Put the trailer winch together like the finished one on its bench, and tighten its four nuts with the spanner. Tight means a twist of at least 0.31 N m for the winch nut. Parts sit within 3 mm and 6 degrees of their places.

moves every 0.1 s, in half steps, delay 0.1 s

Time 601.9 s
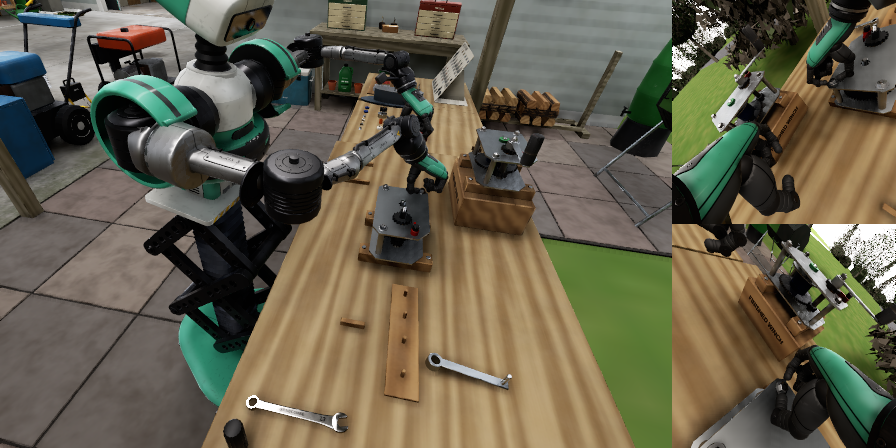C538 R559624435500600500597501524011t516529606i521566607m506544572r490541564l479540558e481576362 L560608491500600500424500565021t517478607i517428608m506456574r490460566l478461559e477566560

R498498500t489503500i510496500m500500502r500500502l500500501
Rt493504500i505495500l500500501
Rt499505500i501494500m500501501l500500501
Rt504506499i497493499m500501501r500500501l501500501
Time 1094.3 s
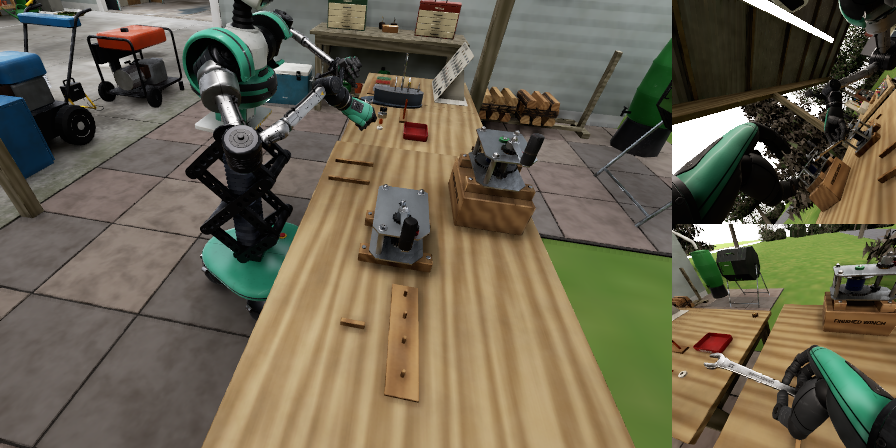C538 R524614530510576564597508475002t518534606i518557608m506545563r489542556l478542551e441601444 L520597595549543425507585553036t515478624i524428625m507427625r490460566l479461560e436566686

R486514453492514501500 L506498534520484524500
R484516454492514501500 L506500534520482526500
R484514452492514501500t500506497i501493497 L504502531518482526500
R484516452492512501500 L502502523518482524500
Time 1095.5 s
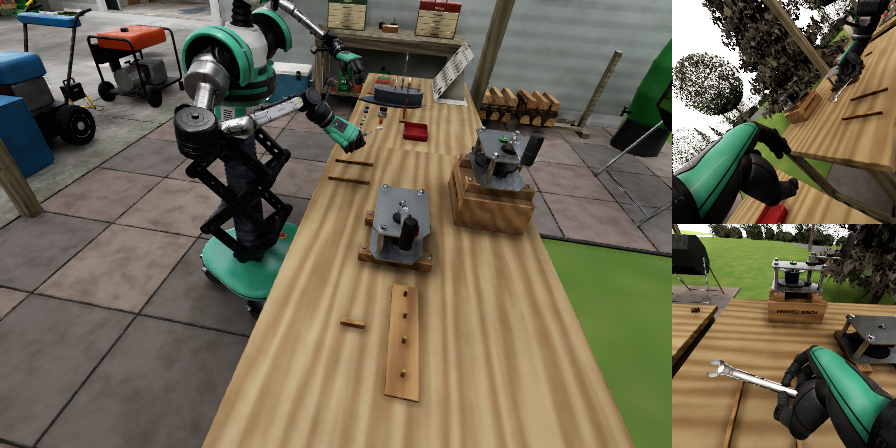C538 R515624500526585545586501449001t516534607i519555608m506545563r490543556l478542551e418587433 L520603606533589468446546571036t515478624i524428625m507427625r490460566l479461560e428537679

R484514454492514501500 L497514493518482526500
R486514457492512501500 L499514494520482526500
R487512459494512501500 L499514494520482524500
R490510466496510499500 L499514494518484524500
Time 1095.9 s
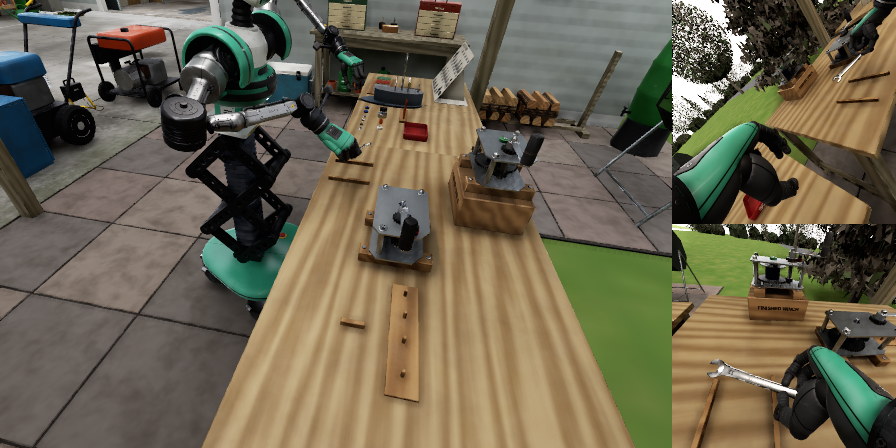C538 R512627491530588537580498440001t516534607i519555608m506545563r490543556l478542551e413581432 L519607606519597484430525567036t515478624i524428625m507427625r490460566l479461560e436519667

R491508472496508499500 L499512494514486521500e532452435
R493504480496504499500 L499510496511490516500e523478464
R494502487496504501500 L500506498508492512500e514496488
R496500491t502507496i501495498 L500504500506492509500e511500498
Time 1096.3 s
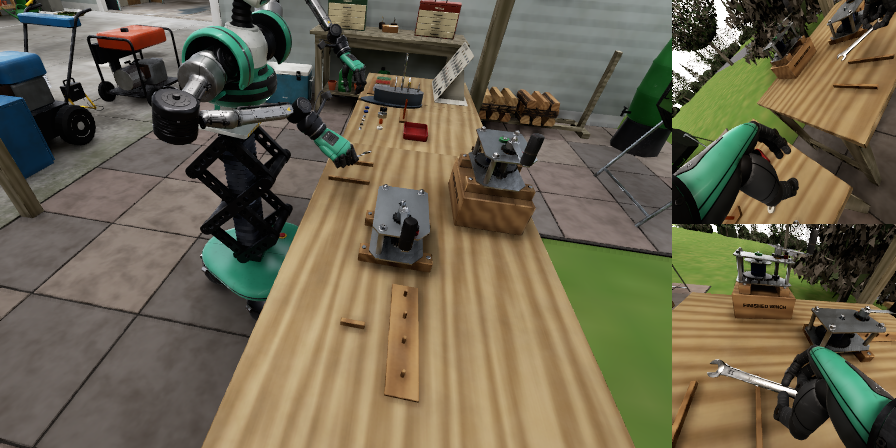C538 R511630484532589533577496436001t516534607i519555608m506545563r490543556l478542551e410576431 L519610604505600496422506562036t515478624i524428625m507427625r490460566l479461560e443508654

R497502493 L500504500505494507500
R499502494500502500500 L500504498503494505500e509498498
R499502496
hold
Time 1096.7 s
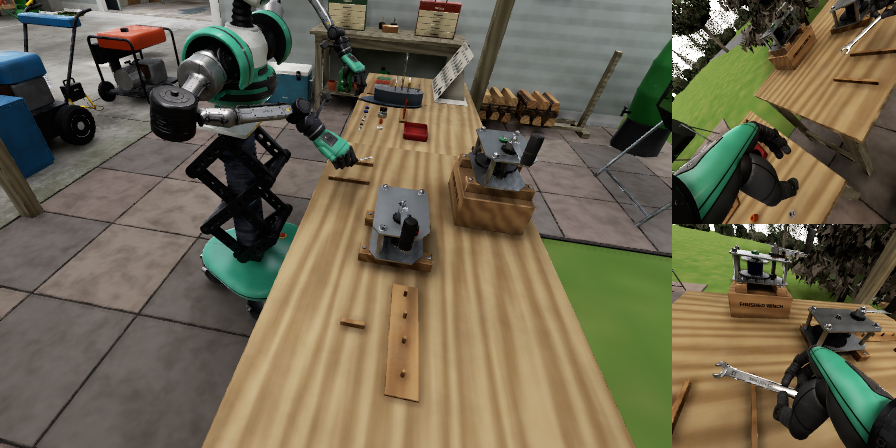C538 R510630482532589531576496435001t517534607i519555609m506545563r490543556l478542551e409575431 L519611604500600500419500558036t515478624i524428625m507427625r490460566l479461560e445508653

hold
hold
hold
R499500494
R498502487
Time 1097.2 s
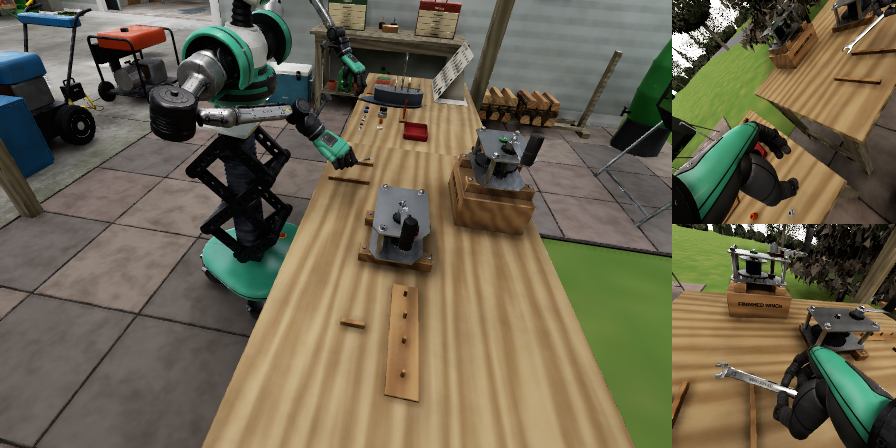C538 R510630482532589531576496435001t517534607i519555609m506545563r490543556l478542551e409575431 L519611604500600500418500558036t515478624i524428625m507427625r490460566l479461560e445508653

R498504477
R496508469
R494512456
R491514448
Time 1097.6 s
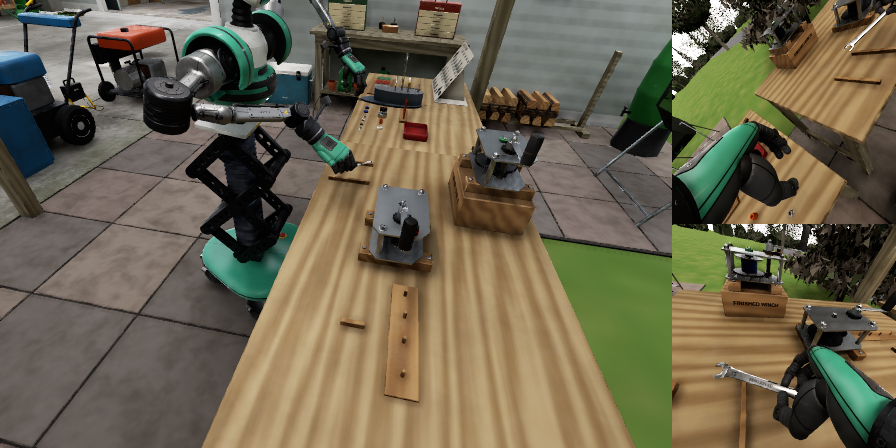C538 R510632477532589531576496435001t517534607i519555609m506545563r490543556l478542551e407571431 L519611604500600500418500558036t515478624i524428625m507427625r490460566l479461560e445508653

R492516442
R494518442
R495528450
R496538457
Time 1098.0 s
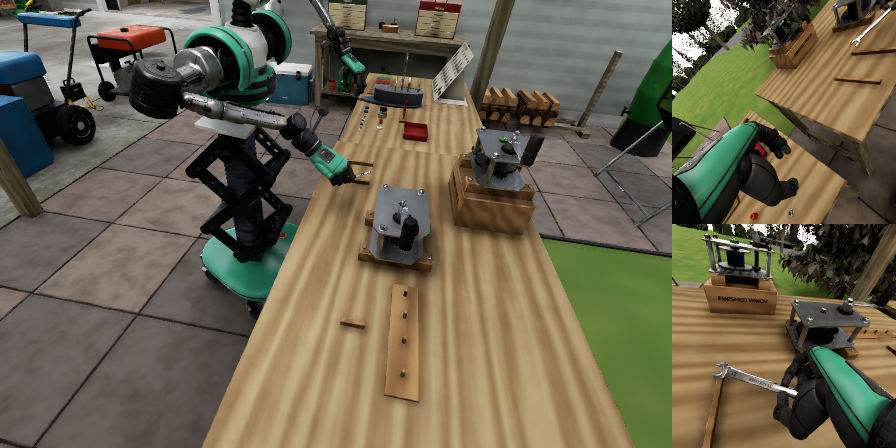C538 R508635465532589531576496435001t517534607i519555609m506545563r490543556l478542551e403563432 L519611604500600500418500558036t515478624i524428625m507427625r490460566l479461560e445508653

R497546463
R500544467498500502500
R500532478491500506500
R500520490485502514500
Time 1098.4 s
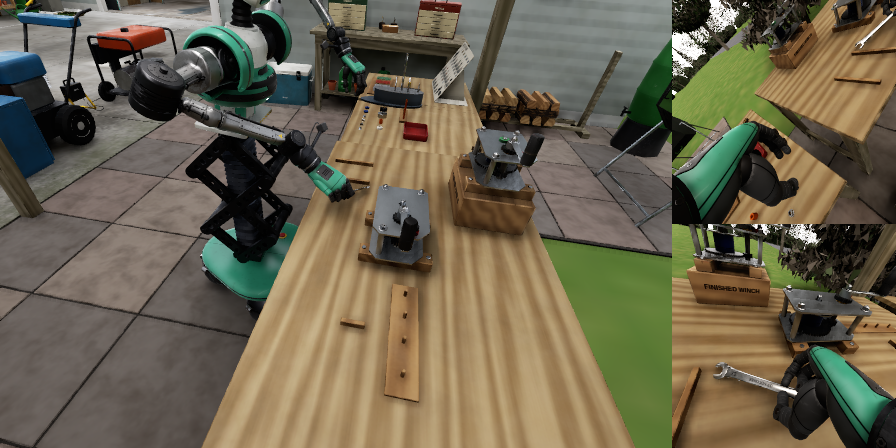C538 R508645458530591529576496435001t517534607i519555609m506545563r490543556l478542551e404565431 L519611604500600500418500558036t515478624i524428625m507427625r490460566l479461560e445508653

R502510498483502517500
R504508503482500519500
R504506503480500521500
R503508505480500521500
